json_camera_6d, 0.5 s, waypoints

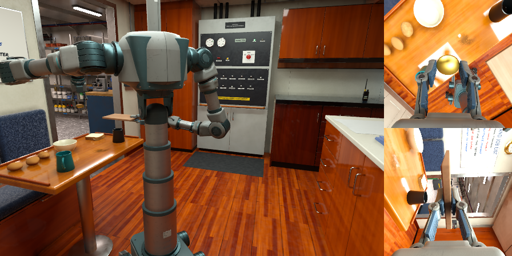R -351 -58 1392, -94 -8 32, 0 -97 -25, 10. L -632 -134 1313, -18 84 52, 84 -14 52, 42. Base. Camera 1270, 0 -97 -25
{"right": {"position": [-0.351, -0.058, 1.392], "rotation": [-0.335, 0.236, -0.912, -0.001, -0.968, -0.250], "gripper": 0.010}, "left": {"position": [-0.632, -0.134, 1.313], "rotation": [-0.504, -0.530, 0.682, 0.844, -0.136, 0.518], "gripper": 0.042}, "base": [0.000, 0.000, 0.000]}

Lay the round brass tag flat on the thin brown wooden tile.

{"right": {"position": [-0.350, -0.059, 1.393], "rotation": [-0.335, 0.234, -0.913, 0.005, -0.968, -0.250], "gripper": 0.000}, "left": {"position": [-0.631, -0.135, 1.313], "rotation": [-0.503, -0.530, 0.683, 0.844, -0.134, 0.519], "gripper": 0.037}, "base": [-0.005, 0.013, 0.000]}
